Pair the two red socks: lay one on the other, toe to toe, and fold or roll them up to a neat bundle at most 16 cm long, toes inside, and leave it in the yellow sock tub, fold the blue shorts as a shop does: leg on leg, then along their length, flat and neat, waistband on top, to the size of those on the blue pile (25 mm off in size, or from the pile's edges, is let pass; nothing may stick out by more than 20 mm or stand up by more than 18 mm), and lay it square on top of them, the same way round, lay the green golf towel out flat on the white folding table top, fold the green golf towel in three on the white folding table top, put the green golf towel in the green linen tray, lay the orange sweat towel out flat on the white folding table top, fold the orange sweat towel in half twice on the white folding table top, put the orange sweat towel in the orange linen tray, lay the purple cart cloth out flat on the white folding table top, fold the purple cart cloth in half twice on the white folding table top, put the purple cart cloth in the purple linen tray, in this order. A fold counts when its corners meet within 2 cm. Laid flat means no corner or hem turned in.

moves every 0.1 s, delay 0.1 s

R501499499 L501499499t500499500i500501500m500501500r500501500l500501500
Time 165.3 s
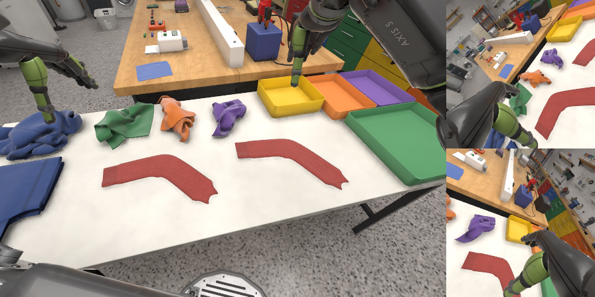C549 R543550358500600500520500598096t515488623i521606624m504606625r487607622l472604602e593541296 L427553332500600500480500402096t515512623i521394624m504394625r487393622l472396602e373545266 E511549

L499501499500502500500t500497501i500502501r500502500
L497505500500505500500t500492502i500504501m500503500r500504500l500503502
L495510501500509500500t500497501m500504500r500504500
L492515502500513500500t500498500m500501500r500501500l500499500
L490519503501515500500t500498500i500504500m500505500r500504500l500502501
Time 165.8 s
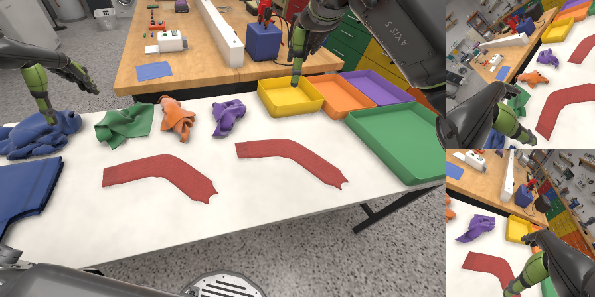C549 R543550358500600500520500598096t515488623i521606624m504606625r487607622l472604602e592541296 L425557333500600500470500405094t515507625i521399625m504397625r488397622l472398604e373551267 E511549

L490522503501516500500t500496501i500503501m500501500r500506500l500505502
R501499498 L491523503500516501500t500485502i500508501m500504500r500507500l500506503
L491524503500515501500t500496500i500504500m500505500r500505500l500501501
L491525503500515500500t500500499i500502499r500505500l501504502
L491527502500515500500t500504498i500500499m500505500r500505500l501502501
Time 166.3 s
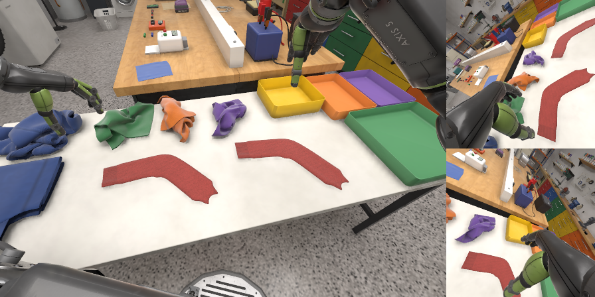C549 R543550358500600500520500598096t515488623i521606624m504606625r487607622l472604602e593541296 L419570335500600500444500417078t515497626i521406626m504402625r488405622l472402606e377571268 E511549

L492528502500514501500t500499499i500503499m500505500r500505500l501504502
L493529503500514501500t500496500i500505500m500505500r500504500l500504502
L493529503500514500500t500495500i500505500m500505500r500505500
L493529502500513500500t500495500i500506500m500505500r500504500l500504501
L494530502501512500500t500496500i500505500m500505500r500505500l500505501
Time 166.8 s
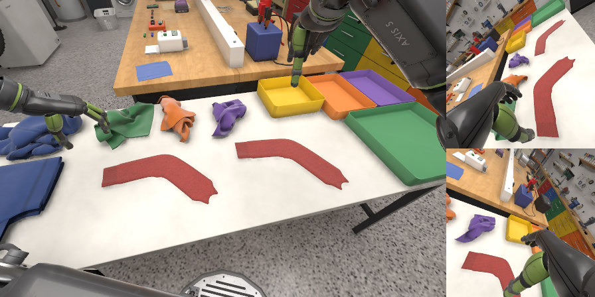C549 R543550358500600500520500598096t515488623i521606624m504606625r487607622l472604602e593541296 L414586337500600500424500436071t515497624i521411625m504410625r488412622l473410609e381582267 E511549

L495531503500512500500t500496500i500505500m500505500r500504500l500504500
L495531503500512501500t500495500i500505500m500505500r500504500l499501499
L495531503501512501500i500505500m500505500r500504500l499498499
L496534502500511500500t500496500i500505500m500505500r500504500l499497498
L496536501500510500500t500496500i500504500m500505500r500504500l499498498
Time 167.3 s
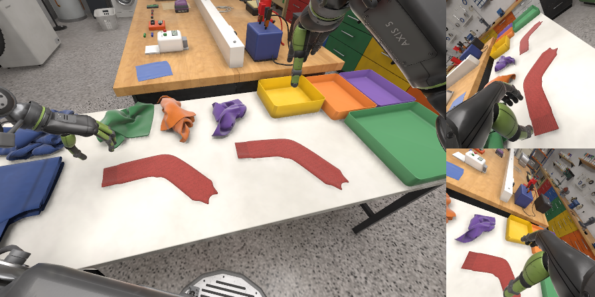C549 R543550358500600500520500598096t515488623i521606624m504606625r487607622l472604602e593541296 L411606339500600500410500457056t515490624i521419625m504418625r488419622l473418611e384589265 E511549

L497535501500509500500t500495500i500503500m500504500r500503500l499495499
L499531501500508500500i500503500m500503500r500503500l499493498
L499523500501506501500t500497500m500501500l500496499
L499516500501504501500t500491499i500505499m500503499r500501500l500498499
L500509499t499500500i501500500m499500500l500503500
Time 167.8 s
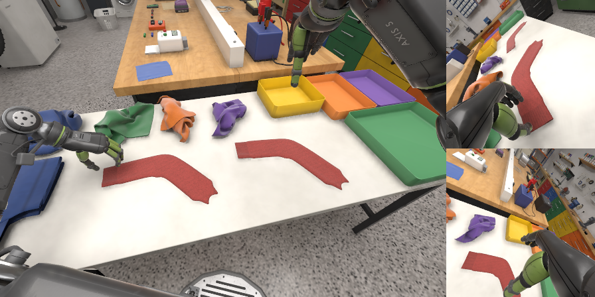C549 R543550358500600500520500598096t515488623i521606624m504606625r487607622l472604602e593541296 L409622340500600500405500469045t515484624i521424625m504423625r488423622l473414610e386593264 E511549

Lt500495500i500502500m500502500l499507499
L501499499500500500500t500503501i500498501m500500501l500509500
L501498499t500501500l500504499
Ll500499499
hold
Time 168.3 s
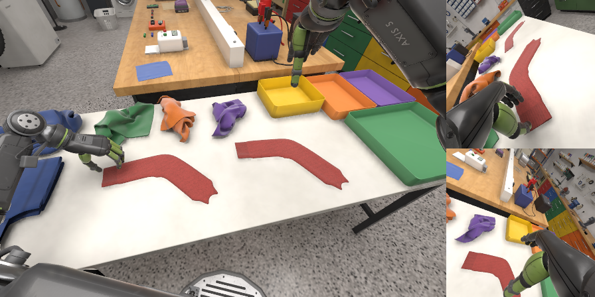C549 R543550358500600500520500598096t515488623i521606624m504606625r487607622l472604602e593541296 L409623340500600500405500469044t515483625i521424626m504424626r488423622l473422610e387594264 E511549

hold
L501497498
hold
hold
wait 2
R499500500500499501500
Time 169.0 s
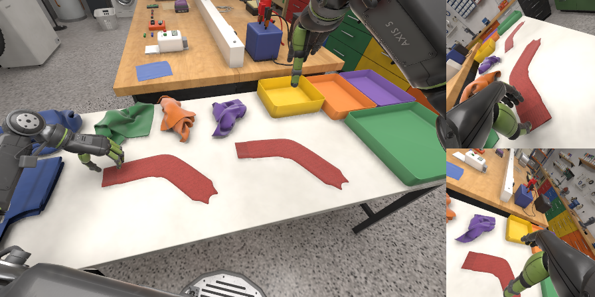C549 R543550358500600500520500598096t515488623i521606624m504606625r487607622l472604602e593541296 L409623340500600500405500469044t515483624i521424626m504423626r488423622l473420609e386594264 E511549

R497503501500498501500
R495506502500497502500
R493509503500496503500e501503500
R491511505500495504500e501502500 L501498499
R489514506500494505500e501504500
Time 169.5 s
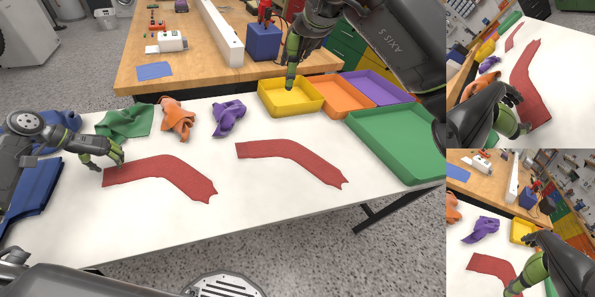C549 R540554360497600499514501599096t515488623i521606624m504606625r487607622l472604602e593543296 L409623340500600500405500469044t515483624i521424626m504423626r488423622l473420609e387594264 E511549

R487517506499493506500e501507500
R485518507499493507500e500506500
R482520507500492508500e501508500
R481522507500492510500e501511500
R479522507500492512500e501510500
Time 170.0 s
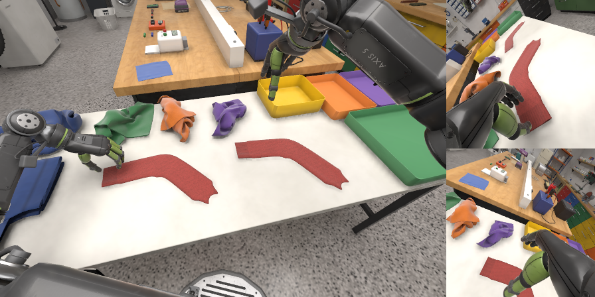C549 R530564364484599497500503600096t515488623i521606624m504606625r487607622l472604602e593546296 L410623340500600500405500469044t515483624i521424626m504423626r488423622l473420609e387594264 E511549

R478526506499492513500e501513500
R473521502499492517500e502512499
R465517494496493523500e501516499
R457504485491494530500e500517499
R454490478487496535500e499515500
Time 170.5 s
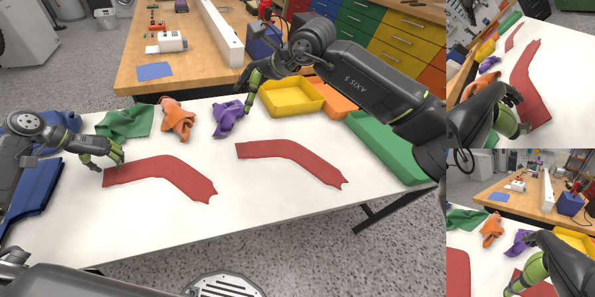C549 R513575364453588487484506598096t515488623i521606624m504606625r487607622l472604602e594553296 L409623340500600500405500469044t515483624i521424626m504423626r488423622l473420609e387594264 E511549

R457480476484498537500e500516499
R462470478482499538500e499515499
R469465482480501538500e498516499
R477461487477502539500e498517498
R485458493475504540500e498518498
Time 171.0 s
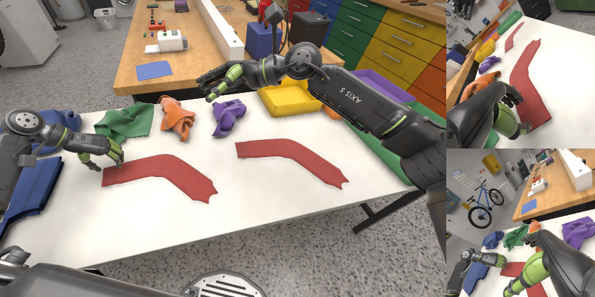C549 R490559353411530466472523593096t515488623i521606624m504606625r487607622l472604602e593560295 L410622340500600500405500469044t515483624i521424626m504423626r488423622l473420609e386593264 E511549

R495459500473506539500e498519497
R504463508470506538500e497519497
R512467516468507538500e497518496
R518477523466508536500e497519496
R523486528464509535500e497518496
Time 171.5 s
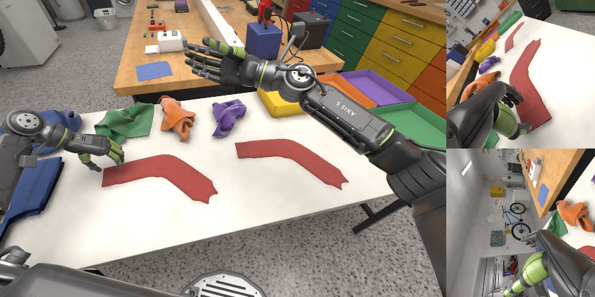C549 R491536359416448485457546578096t515488623i521606624m504606625r487607622l472604602e593570294 L410623340500600500405500469044t515483624i521424626m504423626r488423622l473420609e387594264 E511549

R526495531458509536500e496518496
R522500530452507539500
R513503523451503540500
R505507516453501538500
R502513509455500536500
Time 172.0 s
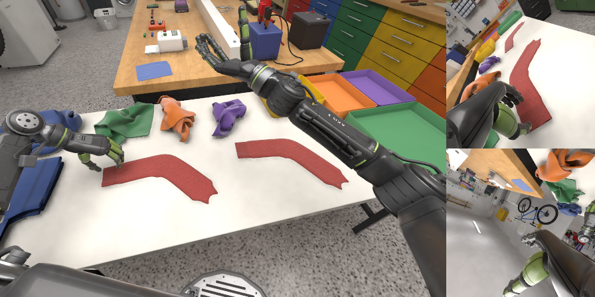C549 R503534377469422555426556537096t515488623i521606624m504606625r487607622l472604602e590577292 L409622340500600500405500469044t515483624i521424626m504423626r488423622l473420609e386593264 E511549

R499519504457500535500e487506503
R498525500457501535500e489504503
R497530496457502533500e490502503
R495535491456502531500e492500503
R493537485456503529500e493499503
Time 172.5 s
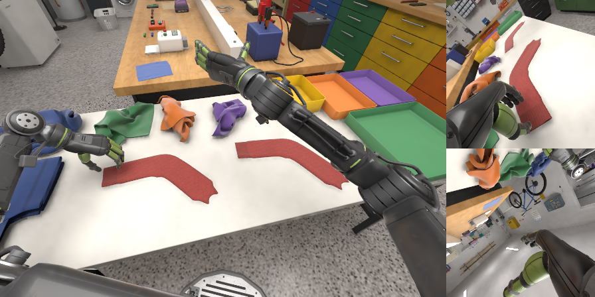C549 R502553380505492600401509506096t515488623i521606624m504606625r487607622l472604602e584580294 L410623340500600500405500469044t515483624i521424626m504423626r488423622l473420609e387593264 E511549

R492537480458505526500e493499503
R491535475459506523500e494498503
R491532470461506520500e494498503
R491529466463507517500e494498503
R492526465465508514500e494498503
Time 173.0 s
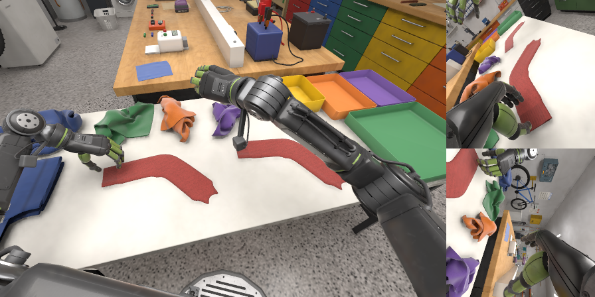C549 R498574367504559580405479521096t515488623i521606624m504606625r487607622l472604602e582579295 L410623340500600500405500469044t515483624i521424626m504423626r488423622l473420609e387593264 E511549

R493521465468508511500e495498503
R495518465471507508500e495498502
R496515465473507506500e495498502
R497512467476507505500e495498502
R499509470479507503500e496499502
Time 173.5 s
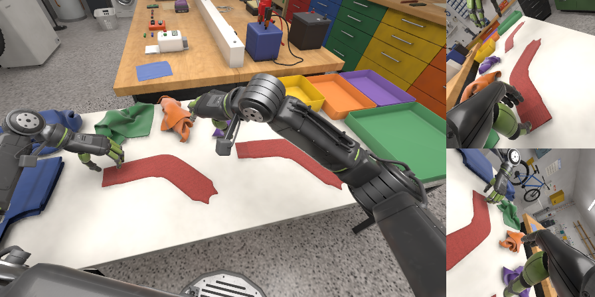C549 R494587346500593536413482546096t515488623i521606624m504606625r487607622l472604602e580579296 L410623340500600500405500469044t515483624i521424626m504423626r488423622l473420609e387593264 E511549

R500507474481506502500e496499502
R501505477484505501500e496499501
R501503480488504500500e497499501
R501502484490504500500e497499501
R501502488492503500500e497499501
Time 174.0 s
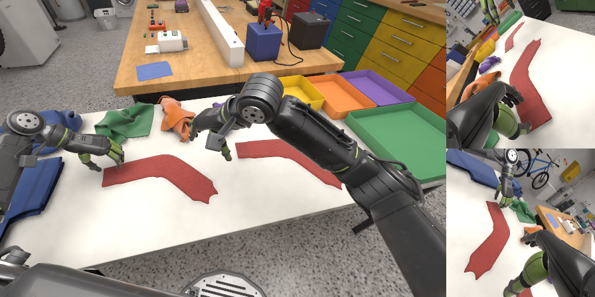C549 R494591332499600506419496559096t515488623i521606624m504606625r487607622l472604602e578579296 L410623340500600500405500469044t515483624i521424626m504423626r488423622l473420609e387593264 E511549

R501500492495501500500
hold
R501499498
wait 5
R502498498
hold
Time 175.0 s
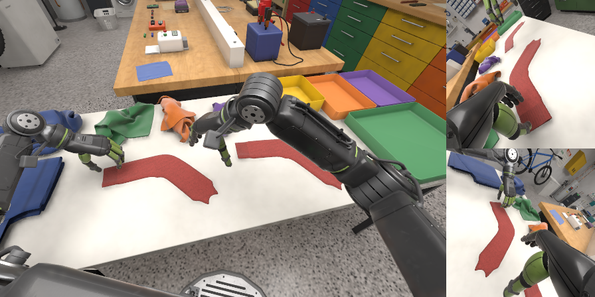C549 R494591330500600500420500560096t515488623i521606624m504606625r487607622l472604602e578579296 L410623340500600500405500469044t515483624i521424626m504423626r488423622l473420609e387594264 E511549

R501498499500501500500
R501499499
hold
R500502498t500502501i500499500m500499500r500497500l500498501
R498508498t500509502i500495501m500497500
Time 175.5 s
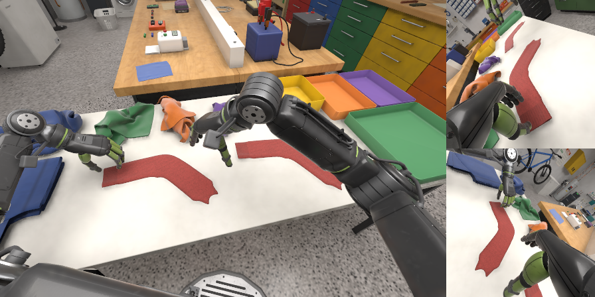C549 R494592329500600500421500561096t515488623i521605624m504606625r487606622l472604602e578579296 L410623340500600500405500469044t515483624i521424626m504423626r488423622l473420609e387594264 E511549

R496515497t500504501i500494501m500495500r500495500l500497502
R494523496t500506501i500494501m500495500r500495500
R493528496t500504500i500494500m500488500r500488500l500493503
R492532495i500495500m500489500l501492504
R491533495t500510500i500489500m500488500r500488500l501492503
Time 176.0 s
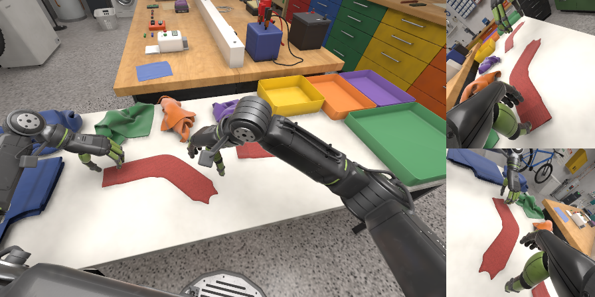C549 R491603328500600500421500561084t515497625i521596625m504596625r488596622l472598606e577585294 L410623340500600500405500469044t515483624i521424626m504423626r488423622l473420609e387594264 E511549

R491533495t500510500i500488500m500490500r500495500l500491503
R492531496501499499500t500510500i500488500m500488500r500488500l500490502
R493527496t500510500i500495500m500495500r500495500l500491501
R495520497t500509500i500495500m500495500r500495500
R497514497t500508500i500495500m500495500r500495500l500495500
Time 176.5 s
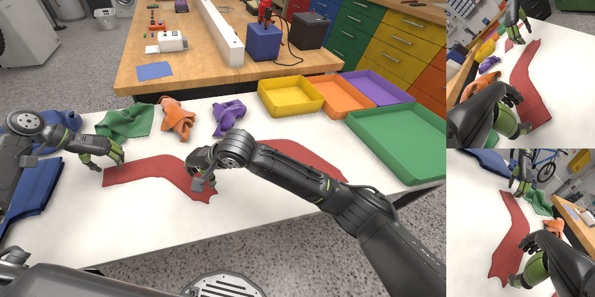C549 R486620326501600500420501560056t515511625i521582625m504582625r488582622l473583609e575593289 L410623340500600500405500469044t515483624i521424626m504423626r488423622l473420609e387594264 E511549

R498508498t500502500m500495500
Ri500499500m500499500
R501500499t500506499i500496500m500498500
Rt500502500i500499500m500499500
R501499499t500504500i500497500m500498500
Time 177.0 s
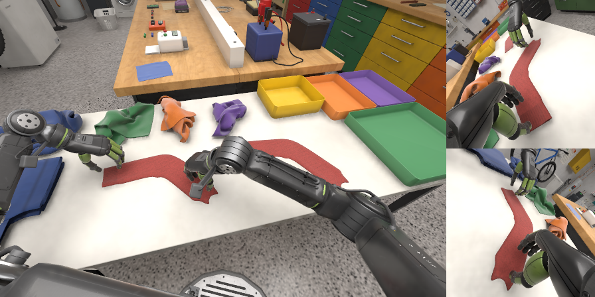C549 R485624326501600500420500560045t515517625i521577626m504577625r488578622l472580609e574595288 L410623340500600500405500469044t515483624i521424626m504423626r488423622l473420609e387594265 E511549

R500500499t500498500i500501500m500501500 L501500499
R499503499500501501500m500501500 L502504498
R499506499i500501500 L504507497
R499506499 L504507497
R499506499 L504507497
R498506499 L504507497
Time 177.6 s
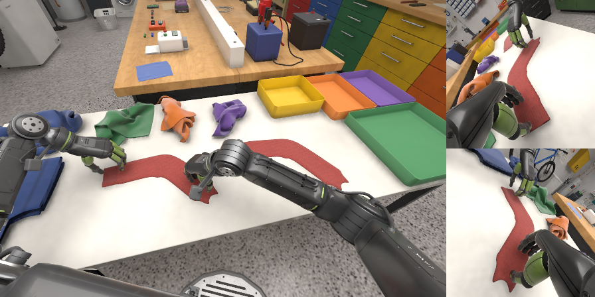C549 R484626326500600500421500561045t515517624i521577626m504577625r488577622l472580609e574597287 L411626339500600500405500469044t515483624i521424626m504423626r488423622l473420609e388595263 E511549

R498505499 L504506497
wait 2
R501499499
hold
R501500499
R501501499 L500500499
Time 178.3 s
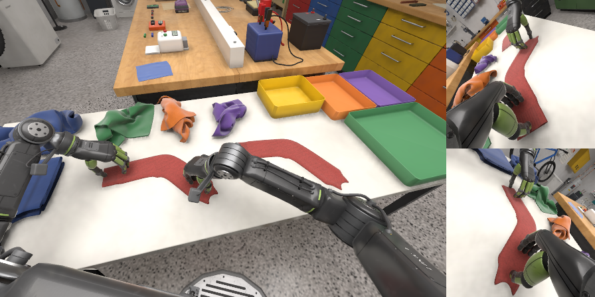C549 R484628326500600500421500561045t515517624i521577626m504577625r488577622l472580609e573598286 L412629339500600500405500469044t515483624i521424626m504423626r488423622l473420609e388596262 E511549

R501502499 L500502499
R501502499 L501503499
R501502499 L501502499
R500503499 L501502499
R500503499 L501502499
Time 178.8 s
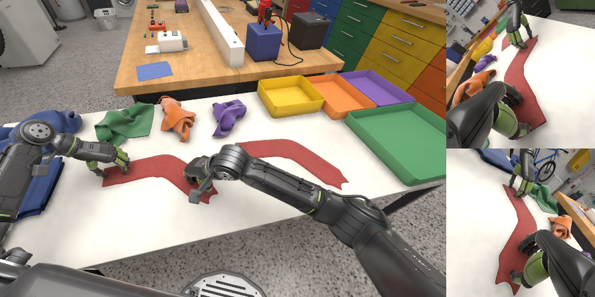C549 R484630326500600500421500561045t515517624i521577626m504577625r488577622l472580609e573598286 L412630339500600500405500469044t515483624i521424626m504424626r488423622l473420609e388597262 E511549

R501502499 L501503499m500499500
R501503499499500500500
Li500499500
hold
Li500498500
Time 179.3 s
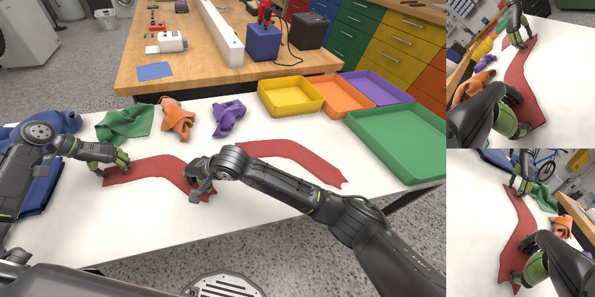C549 R484630327500600500421500561045t515517624i521576625m504577625r488577622l472580609e573599286 L412630339500600500405500469045t515483624i521424625m504424625r488423622l473420609e388597263 E511549

Lm500498500
R500503499t500504500i500498500m500499500r500494500l500494500 Lt500496500i500502500m500501500r500507500l500507500
R499503500t501514498i500493499m500497500 L502502500t501488498i500507499m500503499
R498503501t502525495i500487498m500494499 L504502500t502477495i500512498m500506499
R498502501t503536489i500481496m500490498r500497500l500497500 L504502500t503467490i500519496m500510498r500503500l500503500
R499502501t503529489i500482496m500490498r500496500l500495500 L504502500t503471489i499518495m500510498r500503500l500504500
R499502501500500500500t502518492i500486496m500490498r500493500l500493500 L504501500t502481492i499514496m500509498r500505500l500506500
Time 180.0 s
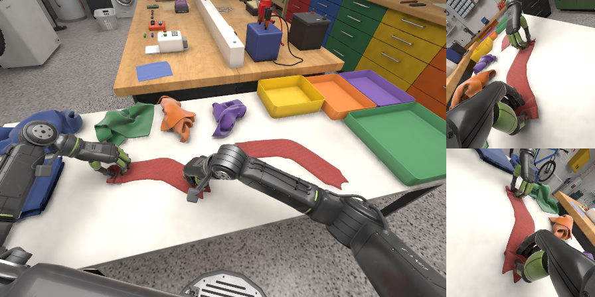C549 R482631327500600500421500561005t517545618i521562623m504569623r488571622l472573609e572598286 L413631339500600500405500469008t517457618i521437623m504432623r488430622l473428609e389597263 E511549

R499501500t501510496i499488497m500492499r500492500l500492500 L504500500t501489496i499511497m500508499r500507500l500507500
R498502500t501509497i499489497r500493500l500494500 L503501500r500506500l500506500
R498502501t501512495i499486496m500495500r500495500l500495500 L503502501t501488495i500513496m500506499r500505500l500505500
R498502502t502513494m500495499r500496500l500496500 L504502501t502487494i500514495m500505499r500505500l500505500
R498503502t502515493i500485495m500495499r500496500l500496500 L504502501t502485493i500515495m500505499
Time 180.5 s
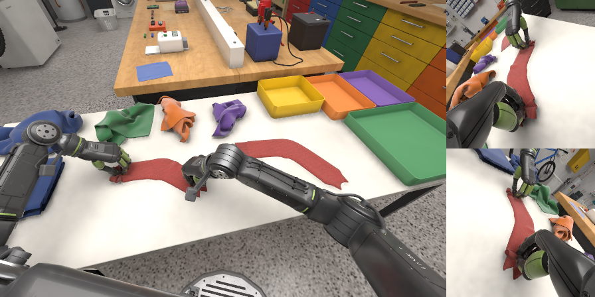C549 R481631328499600500421499561000t517547618i520560624m504559623r488561622l472563609e571598287 L414631340500600500405500469000t517452618i520441623m504441622r488439622l472437609e389598264 E511549

R498503502t502517492i500484494m500495499l500497500 L504502501m500505499r500503500l500503500
R498503502i500483494m500495499r500497500l500497500 L505503501t502484493i500516495m500505499r500502500l500502500
R498503502t502518491m501495498 L505503500t502483492i500517494m501506499r500503500l500503500
R499502501i498482493m501494498r500497500l500497500 L504502500i499517494
Rt502519490i498482493 Lt502482490i498518493m501506498r500503500l500503500
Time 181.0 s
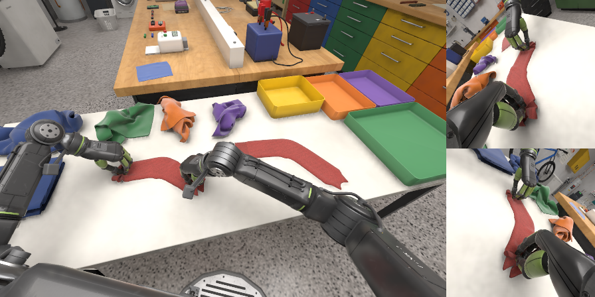C549 R480631329499600500421499561000t518548619i523559625m504556623r488557622l472559609e569598288 L416631341500600500405500469000t518452619i522442624m504444623r488443622l472441610e389598264 E511549

Ri498481493r500498500 L501503499t501481490m500507498r500503500l500503500
Rm500494498l501499500
R501503500t502520489r500498500l501498500 Lt502480490i499519493
Ri497480492m500493498 Li500518493m500504499r500502500l500502500
Rt502520489m500493497r500498500l500498500 Lt503482490m500504498r500502500
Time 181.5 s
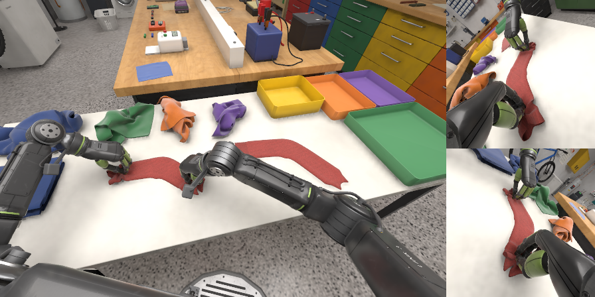C549 R479630330499600500421499561000t517549619i523558625m504555624r488554622l473556609e569598288 L416631341500600500405500469000t515449619i519444625m504449622r488447622l472445610e390598265 E511549

Lt504481490i501519492r500502500l500502500
Rt503521489i499479491m501493497r500498500l500498500 Lt503480489m500503499r500502500l500502500
hold
Li500519491m500503499r500502500
Ri494490495m500492497r500499500l500499500 Lt505480488i501520491l501501500
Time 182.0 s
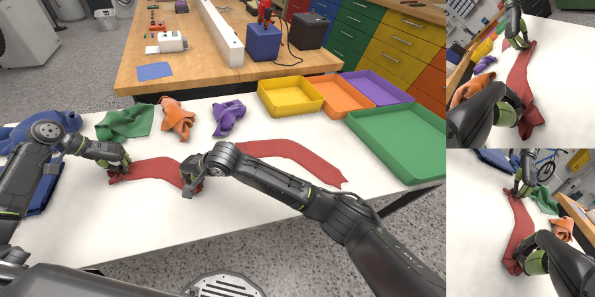C549 R479631329499600500421500561000t517559615i525545621m505552623r488551622l473553609e569598288 L416631341500600500405500469000t514449619i519445625m504451622r488450622l472448610e390598265 E511549

Rt502510494i495494497r500499500l500499500
Rt499484509i497505504m499501503r500496500l500496500 Lm501503499
Rm500500503
Rt501485509m501499502 Lt505479488l500501500
Rt501488507i500499501m501497501
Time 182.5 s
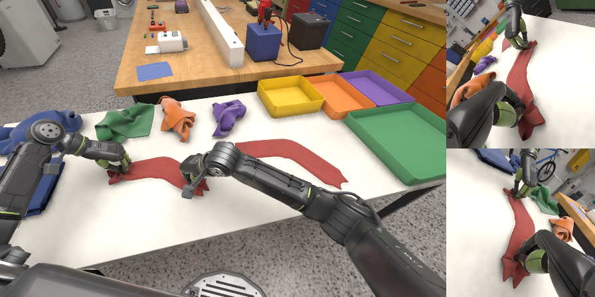C549 R479631329499600500421499561000t514557618i521549624m503550625r488547622l472550609e569598288 L416631341500600500405500469000t515449619i519445625m505452622r488451622l473449610e390598265 E511549

Rt501489506i499498500m501496500
Ri499497499m500496500
Rt501491505i499497499m500499500
Rt502500499i498491496m501495497
Rt504512492i497484493m502492495
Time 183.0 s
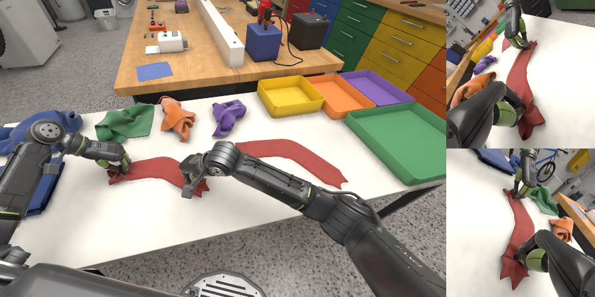C549 R479630330499600500420499561000t514557620i522551626m503549626r488547622l473549609e569598288 L417630341500600500405501469000t515449620i519445625m505452622r488451622l473449610e390598265 E511549

Rt506523486i496477489m502488494
Rt505521488
Ri495480490
Rt505521488
hold
Rt506521487
hold
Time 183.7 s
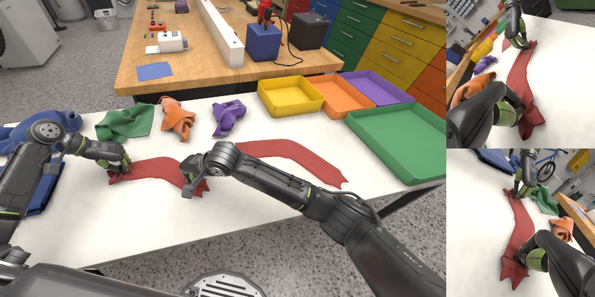C549 R479630330499600500420499561000t513559619i522549625m503548625r488547622l473549609e569598288 L417630341500600500405500469000t515449620i519445625m505452622r488451622l473449610e390598265 E511549

R502497502 L501497501
R501499500500500500500 L501499500500500500500
R500501499
hold
hold
hold
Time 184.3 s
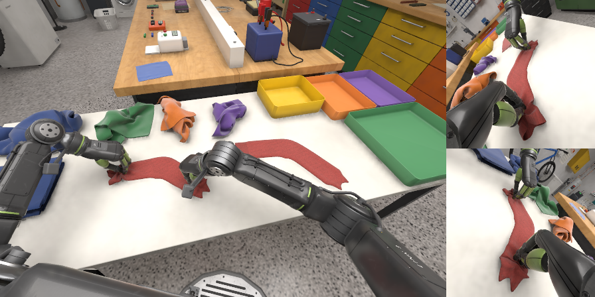C549 R479630329499600500420499561000t513559619i522549625m503548625r488547622l473549609e569598288 L417630341501600500405501469000t515448620i519445625m505452622r488451622l473449610e390598264 E511549

hold
Lt504485492i501517493m500502499
Lt503489495i501514495m500501500
Lt502493497i500512496m500500501
Lt501494497i498510496m499499501r500501500
L500500499t501495498
Rt506520488 Lt501497499i499509497l500501500
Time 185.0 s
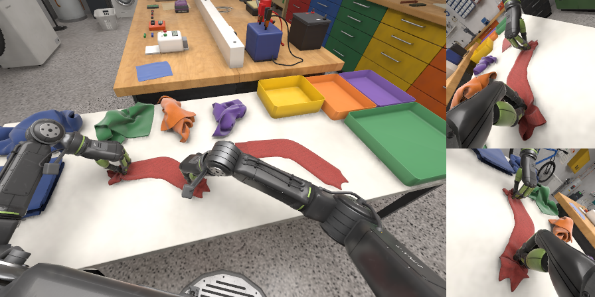C549 R479630329499600500420499561000t513559619i522549625m503548625r488547622l473549609e569598288 L417630341501600500405501469000t516449620i521446626m505452623r488451622l473449610e390598264 E511549

R501497499t505510494i497486493m502494496r500503500l500502500 Lt501497499i499508497m500499501
R501494498t503494501i498496497m501500498r500506500l499505500 Lt501498499
R502492498t503479504i499513501m500513500r500512500l499514500 Lr500501500
R502492498500500499500t501480505i499506500m500508500r500507500l500505500
R502494497t501469506i500516501m500514501r500510500l501514500
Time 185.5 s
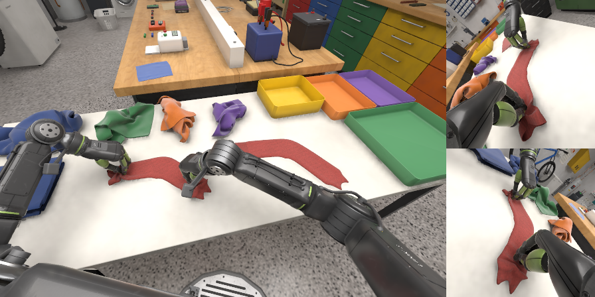C549 R480629329499600500421499561000t514558618i522549624m504550624r488552622l472554609e569597288 L417630341501600500405501469000t515451621i521447625m504451623r488452622l473450610e390598264 E511549

R503497496t501475508i500510502m500509502r500505500l501504500
R504500496t501464508i500522503m499521502r500511500l500515500
R503502497t501472509i501515504m500511503r500504500l500503500 Lt501498500
R502502498t501463509i502526504m500519503r500513500l501511500 Li499506498m500498501
R502501498t502474504i499519502m501513501r500511500l500510500
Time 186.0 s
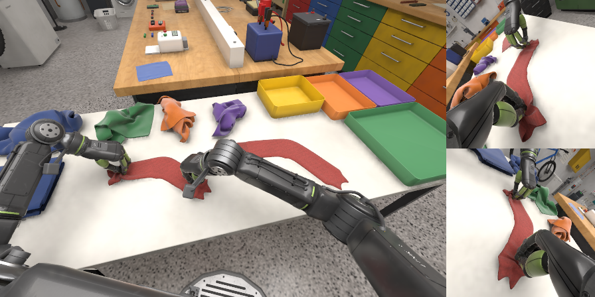C549 R481628328500600500421500561003t513543620i522558623m503564624r488566622l472570610e570597288 L417630341501600500405501469000t515451621i521447625m504452623r488453622l473450610e390598264 E511549

R501500498r500511500
Rr500505500 Li499507497m500499500l500501500
hold
hold
hold
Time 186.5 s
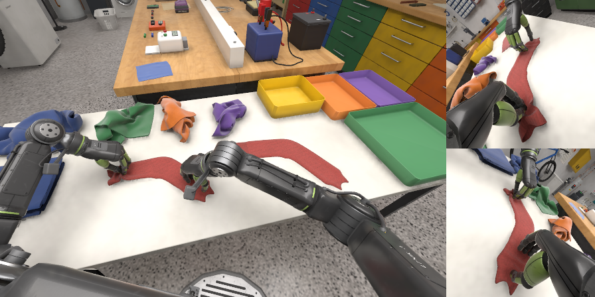C549 R481629328500600500420500561045t515517624i521577625m504577625r488577622l472580610e570597287 L417630341501600500405501469000t515451621i521447625m504451623r488453622l473451610e390598264 E511549

R501500499 Li500507498
R501501499
R501503499
R500503499 Lt501497499
R500502499
R500502499
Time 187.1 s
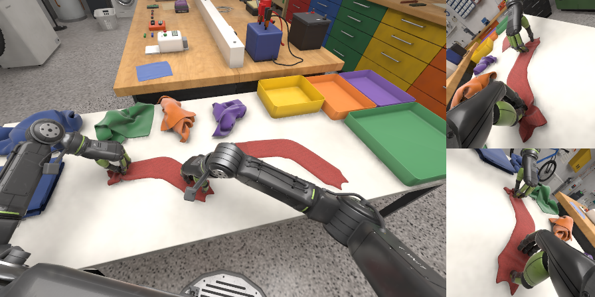C549 R481630327500600500420500561045t515517624i521577625m504577625r488577622l472580610e570598287 L417630341501600500405501469000t515451622i522448626m504451623r488453622l473451610e390598264 E511549

R501503499
R501503499 Lm500500501
hold
R501503499i501501500
Li499507497
hold
Rt500504500i500498500m500497500r500497500l500497500
Rt501505500m500499500r500494500l500494500
R500503500t501509499i500496500m500498500
